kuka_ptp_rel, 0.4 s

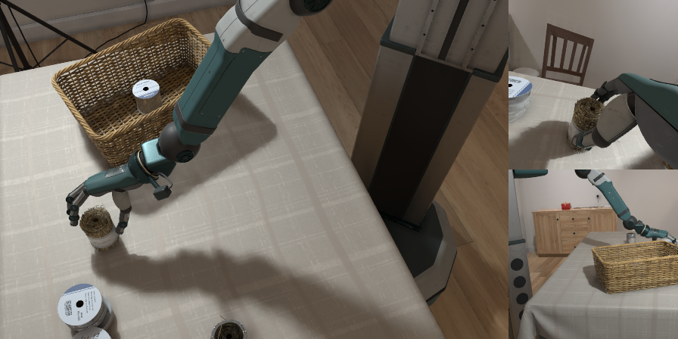R joints 43 113 35 -26 31, 601 -460 810, 51 -6 -86, 36 -89 28, 71, tips 15 6 124, 21 91 125, 4 93 125. Torso joints 912. Camera 878 31 1648, -52 -27 -81, -47 88 0

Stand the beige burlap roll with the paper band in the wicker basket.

PTP_REL {A1 -0.08, A2 0.89, A3 -1.68, A4 1.00, A5 0.01}
GRIP(41.3)
SET_thumb({thumb_x 0.1, thumb_y 4.1, thumb_z 0.1})
SET_index({index_x 0.0, index_y -3.6, index_z -1.1})
SET_middle({middle_x 0.1, middle_y -7.9, middle_z 0.0})
